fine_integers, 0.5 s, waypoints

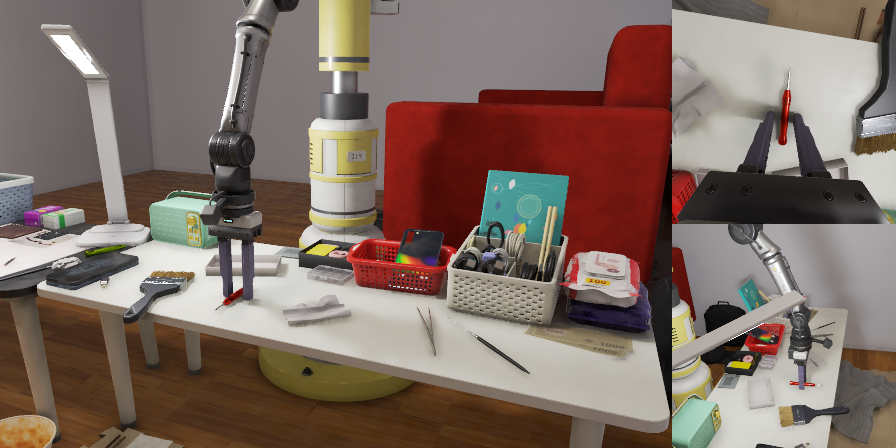R 325 -319 13, 0 0 -100, -68 -74 0, 28. Camera 1229 -490 372, -90 35 -26, 36 93 0
32478,-31944,1273,-29281,11376,-13,2770

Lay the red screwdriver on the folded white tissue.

32463,-31935,1281,-29281,11379,-18,1570
